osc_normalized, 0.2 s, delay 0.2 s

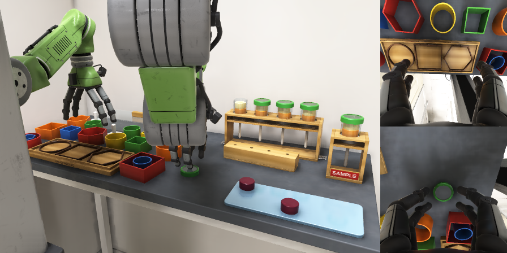R 431 -46 46, 0 0 -100, -100 0 0, 52, tips 18 -34 146, 18 34 147, -18 34 146, -18 -34 147. L 393 263 138, 0 0 -100, 0 -100 0, 126, tips 18 74 147, 18 -74 147, -18 -74 147, -18 74 147. Base. Camera -251 -391 387, 85 43 -31, 44 -90 -2

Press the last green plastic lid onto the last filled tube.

[0.000, 0.000, 0.000, 0.000, 0.000, 0.000, 0.18, 0.000, 0.000, 0.000, 0.000, 0.000, 0.000, 0.000, 0.000, 0.000, 0.000, 0.000, 0.000, 0.000, 0.000, 0.000, 0.000, 0.000, 0.000, -1.00, 0.000, 0.000, 0.000, 0.000, 0.000, 0.000, 0.000, 0.000, 0.000, 0.000, 0.000, 0.000, 0.000, 0.000, 0.000]
